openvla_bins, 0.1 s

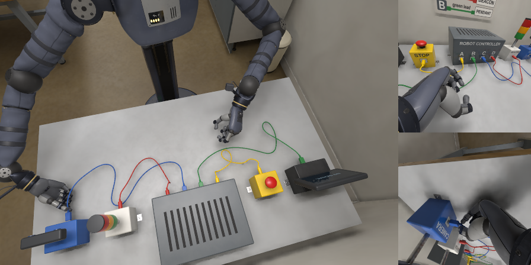R -475 273 721, 86 48 -17, -3 38 92, 0, tips 15 35 124, 16 57 126, 7 44 74, -10 41 66, -21 39 60. L 67 4 810, -69 43 58, -26 -90 36, 14, tips 17 -27 106, 17 -68 108, 6 -44 74, -10 -40 66, -21 -40 59. Base. Camera 826, 2 -38 -92

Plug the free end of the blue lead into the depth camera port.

129 129 127 128 128 128 0 128 129 128 128 129 128 128 128 128 128 128 128 128 128 128 128 128 128 128 128 128 37 128 128 128 128 128 128 128 128 128 128 128 128 128 128 128 128 128 128
